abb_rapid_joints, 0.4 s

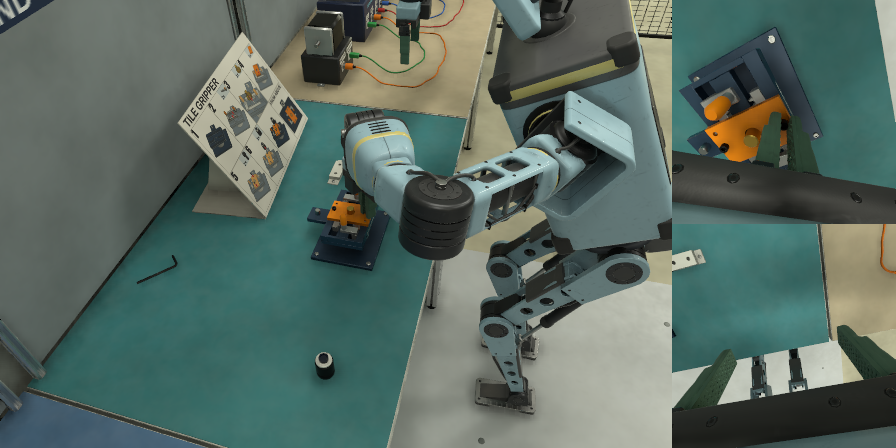R joints 139 36 -81 112 -65 103 -101, 409 -139 256, 0 0 -100, 0 -100 0, 110. L joints 144 60 -117 126 99 -80 113, 411 275 91, 1 0 -100, -78 63 0, 9. Torso joints 402. Base. Camera 176 1073 880, 26 -66 -70, -95 -30 -7
T_ROB_R: MoveAbsJ [138.9,36.4,-81.3,111.6,-65.2,102.8,-100.6], vmax, fine, tool0;
T_ROB_R: g_MoveTo 110.0;
T_ROB_L: MoveAbsJ [144.4,60.1,-117.2,125.6,98.7,-79.8,112.6], vmax, fine, tool0;
T_ROB_L: g_MoveTo 8.9;
Set_torso [402.3];
Set_base [0.0,0.0,0.0];

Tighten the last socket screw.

T_ROB_R: MoveAbsJ [138.7,36.6,-81.4,111.7,-65.3,102.7,-100.7], vmax, fine, tool0;
T_ROB_L: MoveAbsJ [142.5,60.3,-115.1,125.4,98.3,-80.6,61.0], vmax, fine, tool0;
T_ROB_L: g_MoveTo 0.0;
